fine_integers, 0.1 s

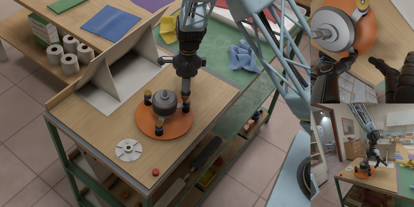R 582 -258 105, -2 3 -100, 46 -89 -3, 37, tips 0 -33 175, 30 123 158, 0 28 178, -30 125 157. Camera 212 578 1102, 33 -55 -77, -86 -51 0
58177,-25782,10469,-30229,-7422,173,3744,0,-3251,17503,3034,12348,15816,0,2823,17831,-3034,12459,15706

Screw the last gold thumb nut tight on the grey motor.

58060,-26354,9857,-30890,-5471,26,3633,0,-3101,17653,3034,12576,15609,0,2811,17856,-3034,12485,15733
